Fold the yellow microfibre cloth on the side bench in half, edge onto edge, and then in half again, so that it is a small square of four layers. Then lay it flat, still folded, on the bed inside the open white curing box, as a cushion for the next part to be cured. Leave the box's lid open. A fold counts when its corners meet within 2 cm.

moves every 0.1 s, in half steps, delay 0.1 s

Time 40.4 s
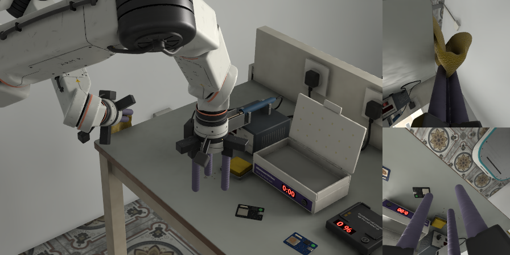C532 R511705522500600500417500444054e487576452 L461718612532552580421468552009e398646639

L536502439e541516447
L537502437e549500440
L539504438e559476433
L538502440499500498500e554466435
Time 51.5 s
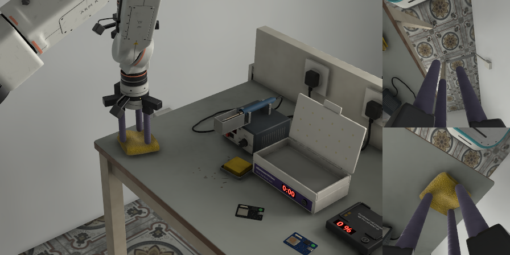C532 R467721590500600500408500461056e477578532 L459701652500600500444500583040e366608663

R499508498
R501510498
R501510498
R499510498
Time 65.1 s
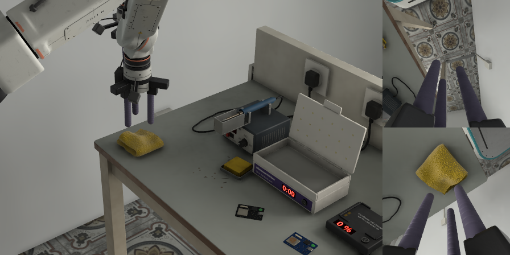C532 R467714598498600503431501427056e482580526 L459701652500600500444500583040e366608663

R500502451495496497500e506496485
R501500471e507502489
R501500490498498499500
hold
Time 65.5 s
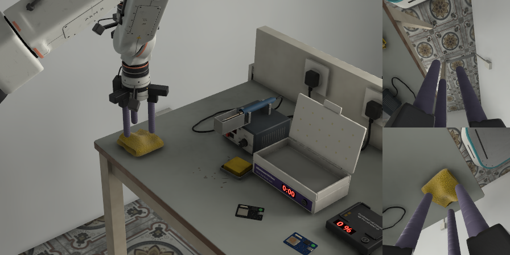C532 R468714589500600501433500426056e482578523 L459701652500600500444500583040e366608663

hold
R474498495500500500485
R450496493500502500468
R440496493
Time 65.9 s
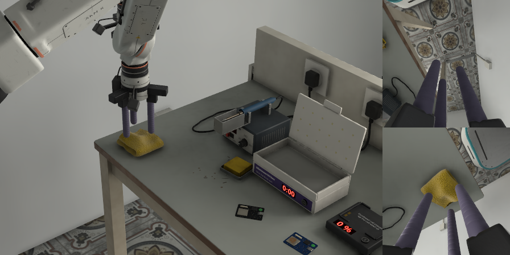C532 R466714589500600500434500425056e481578524 L459701652500600500444500583040e366608663

R440498493500500500464
R456506493
R478512496e496512515
R492518498500500500500e503520511
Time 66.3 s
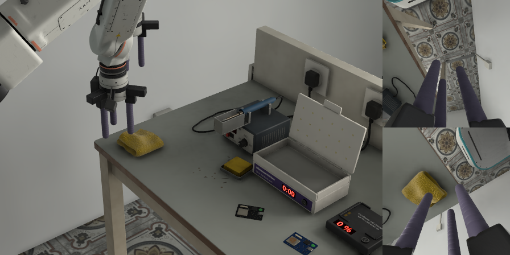C532 R453715588500600500433500426054e475575531 L459701652500600500444500583040e366608663

R501520498e503520511
R502516499e504518507
R503508503e508514502
R505502503
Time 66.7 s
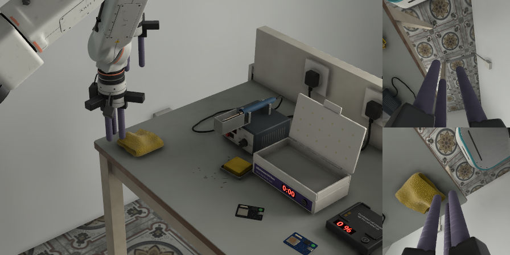C532 R453719588500600500433500426020e476578533 L459701652500600500444500583040e366608663

R507500504
R507502504
R507502504
hold
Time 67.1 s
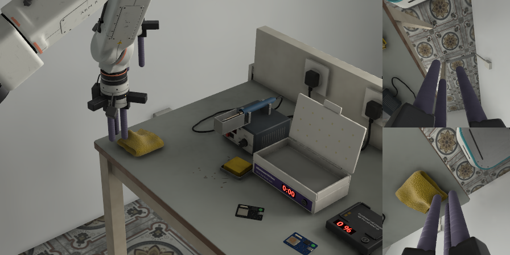C532 R455720590500600500433500426020e476579533 L459701652500600500444500583040e366608663

hold
hold
R501486498
R501474498
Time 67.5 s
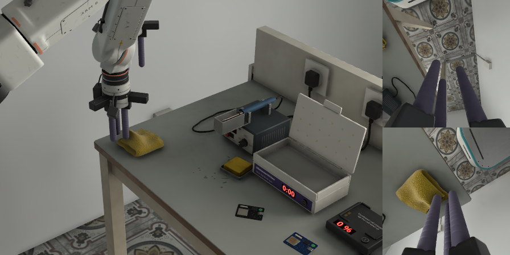C532 R455719590500600500433500426020e476578532 L459701652500600500444500583040e366608663

R499472498
R499474498
R499484498
hold
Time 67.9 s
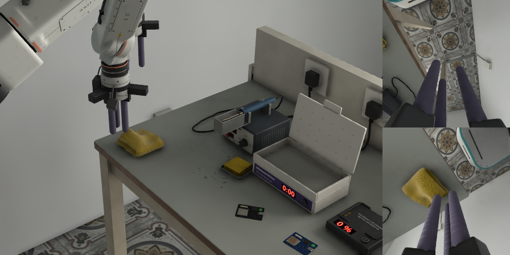C532 R455714590500600500433500426020e476575530 L459701652500600500444500583040e366608663

hold
R501498498
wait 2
R505498503501510496503
R513498507502520494507
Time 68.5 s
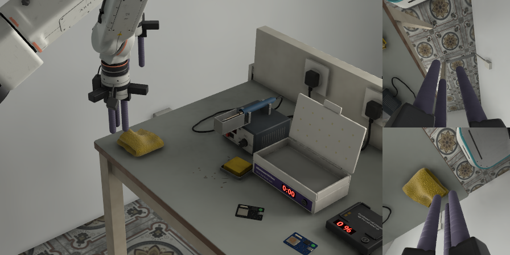C532 R456714590501600500431501428021e475575531 L459701652500600500444500583040e366608663

R516496510502524494500
R518496511502528494504e488500513
R520498511500528494500
R520498509500528494504
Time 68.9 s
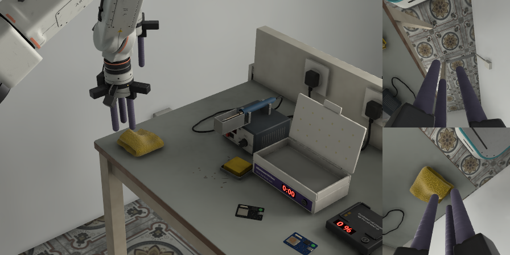C532 R459714593505600500419504441031e472573533 L459701652500600500444500583040e366608663

R518496511500528492500
R518496511502528492504
R518496511502530492500
R520498511500530494504
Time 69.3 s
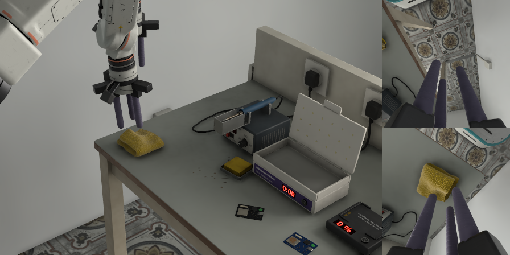C532 R464713596511599498407509463039e465571539 L459701652500600500444500583040e366608663

R520496511500528494500
R520496509500528494504
R520496511500528492500e487508517
R518498511502526492503e489510518
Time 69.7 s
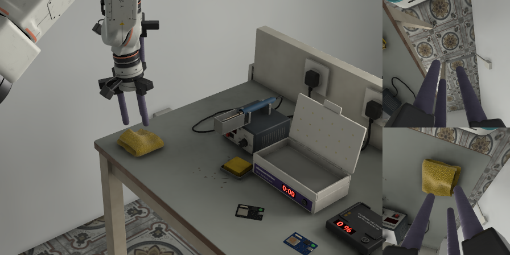C532 R469713599515599495402514485047e461571543 L459701652500600500444500583040e366608663

R514506508502524494500
R513514507501520496500
R506528502
R502538499501502498500
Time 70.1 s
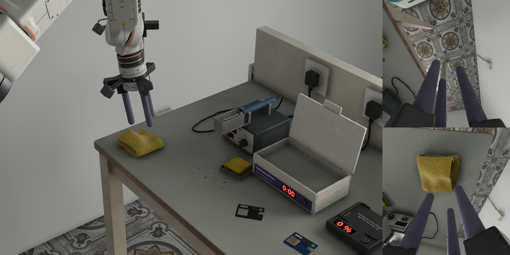C532 R471716601517598493401517498050e459573546 L459701652500600500444500583040e366608663

R501534498
R498522499
R499514498
R499514496
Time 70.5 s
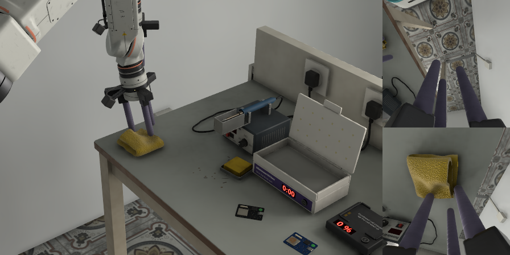C532 R471723601518598493402518499050e458579550 L459701652500600500444500583040e366608663

hold
R501502498500500500490
R502500494499500498490
R504500491499500496490
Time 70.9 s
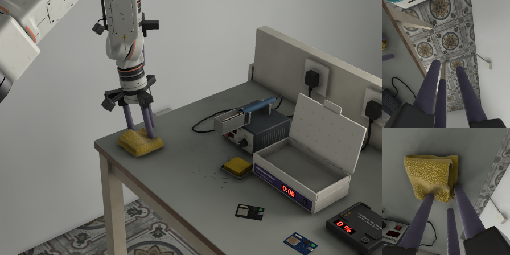C532 R471724601518598492402518499047e458580551 L459701652500600500444500583040e366608663

R504498491499500496495e502506501
R503498490499500496490e509508498
R503500490e511508497
R504500491501500498490e514508495
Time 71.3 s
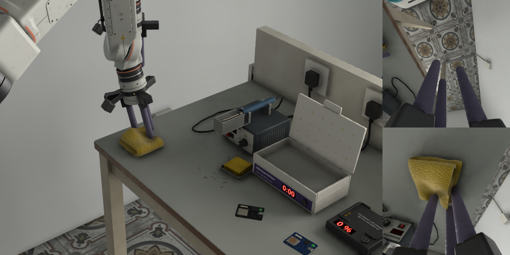C532 R472724599521597491402521498030e458579551 L459701652500600500444500583040e366608663

R504498491e509506498
R504498491501500498490e502504501
R504500491499500496490e501506502
R502500492500500494500e504508501
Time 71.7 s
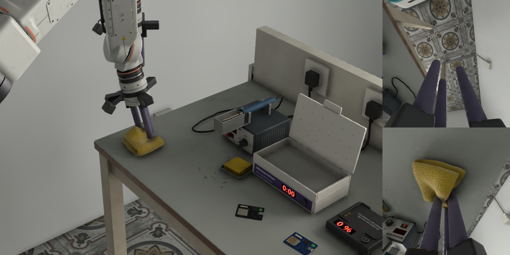C532 R474724598524597491403523498016e458579550 L459701652500600500444500583040e366608663

R502500494e504508501
hold
hold
R499500496500500500492
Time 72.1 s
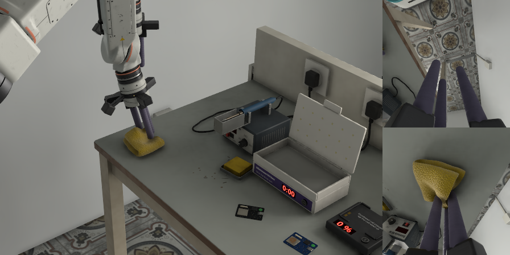C532 R474724598525596491403525498016e458579550 L459701652500600500444500583040e366608663

R499500496500500500492
R499500498500500500494
R501500498500500500494
R499500498500500500494
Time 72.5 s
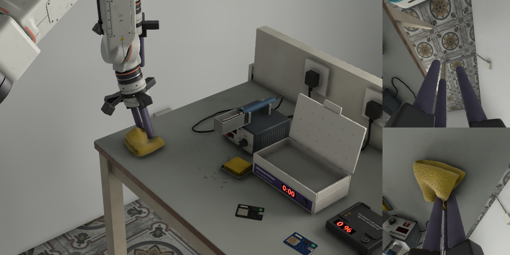C532 R474724597526596491403525499012e458579550 L459701652500600500444500583040e366608663

R499500498
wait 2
R498502499501500504510
R496502501502500509517
R495502503
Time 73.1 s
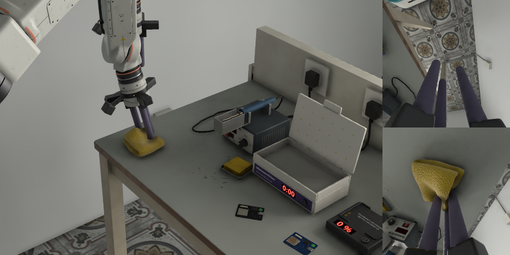C532 R473724598523597491403523499029e460580549 L459701652500600500444500583040e366608663

R495500505501500504508
R494500509502500507500
R494498507502500507505
R495494505502500507500
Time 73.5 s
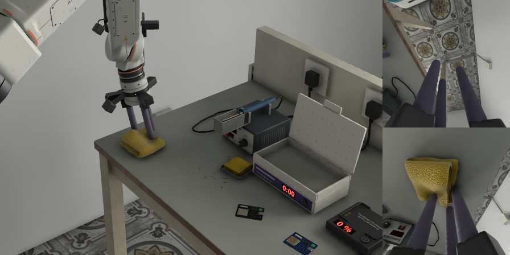C532 R472724600519598492402519499042e462581548 L459701652500600500444500583040e366608663

R497490503505500505509
R497484505503502505500
R494478507501502502503
R494472507501500502500
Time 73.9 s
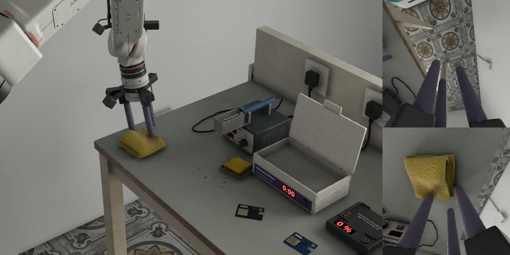C532 R471721601515599493401515500054e464579546 L459701652500600500444500583040e366608663

R495466503501500502500
R496464501503500505500
R494470500503500505500
R498482499501500502500
